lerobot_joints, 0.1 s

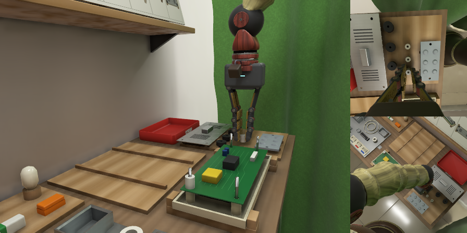R joints 41 18 40 93 0 29 87, 422 -342 862, -1 0 -100, -78 62 1, 13. Torso joints 255. Camera 705 248 1056, -16 -96 -22, -98 18 -3
{"j1.pos": 41.2, "j2.pos": 18.1, "j3.pos": 39.8, "j4.pos": 93.0, "j5.pos": -0.1, "j6.pos": 29.4, "j7.pos": 87.3, "grip.pos": 10, "t1.pos": 255.0}

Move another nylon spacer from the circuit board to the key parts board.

{"j1.pos": 41.2, "j2.pos": 18.3, "j3.pos": 39.9, "j4.pos": 93.0, "j5.pos": -0.1, "j6.pos": 29.0, "j7.pos": 87.3, "grip.pos": 7, "t1.pos": 255.0}
